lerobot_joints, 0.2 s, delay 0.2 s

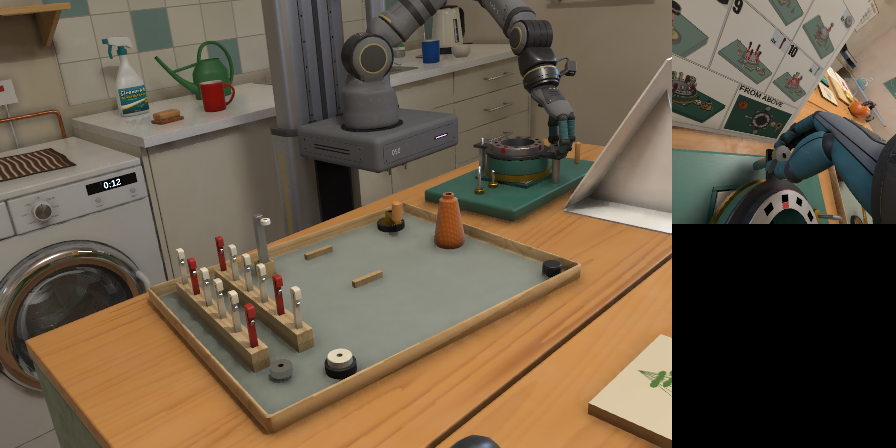R joints -61 49 -68 108 46 28 12, 537 11 951, -3 4 -100, 82 -58 -4, 19, tips 13 23 104, 18 52 105, 4 58 105. Torso joints 588. Base. Camera 1100 -999 1264, -72 59 -36, 66 74 -9
{"j1.pos": -61.4, "j2.pos": 49.3, "j3.pos": -68.1, "j4.pos": 107.8, "j5.pos": 46.4, "j6.pos": 27.8, "j7.pos": 11.8, "grip.pos": 23, "thumb_x.pos": 13.4, "thumb_y.pos": 23.5, "thumb_z.pos": 104.5, "index_x.pos": 17.8, "index_y.pos": 51.8, "index_z.pos": 104.7, "middle_x.pos": 3.7, "middle_y.pos": 57.7, "middle_z.pos": 105.3, "t1.pos": 587.6, "forward.pos": 0.0, "left.pos": 0.0, "turn_left.pos": 0.0}

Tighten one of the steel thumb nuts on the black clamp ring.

{"j1.pos": -54.7, "j2.pos": 78.0, "j3.pos": -82.3, "j4.pos": 76.8, "j5.pos": 40.6, "j6.pos": 76.9, "j7.pos": 79.9, "grip.pos": 1, "thumb_x.pos": 13.6, "thumb_y.pos": 35.7, "thumb_z.pos": 101.3, "index_x.pos": 17.3, "index_y.pos": 46.6, "index_z.pos": 103.3, "middle_x.pos": 3.3, "middle_y.pos": 52.9, "middle_z.pos": 104.9, "t1.pos": 587.7, "forward.pos": -0.1, "left.pos": 0.0, "turn_left.pos": 0.0}
